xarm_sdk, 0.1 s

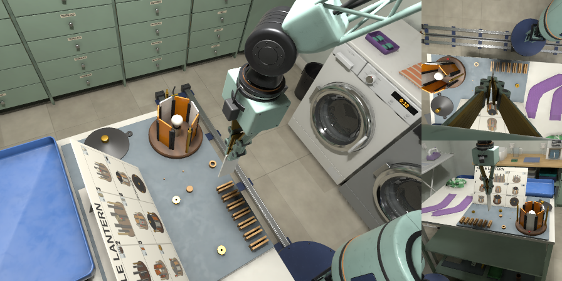R 394 -494 1082, 0 1 -100, 7 100 1, 2. Camera 712 -229 1686, -38 -43 -82, -87 48 15
arm.set_servo_cartesian([393.8, -494.3, 1082.4, 179.3, -0.1, 176.2])
arm.set_gripper_position(12)

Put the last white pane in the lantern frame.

arm.set_servo_cartesian([409.1, -552.4, 1108.4, 179.8, 0.1, 173.2])
arm.set_gripper_position(0)
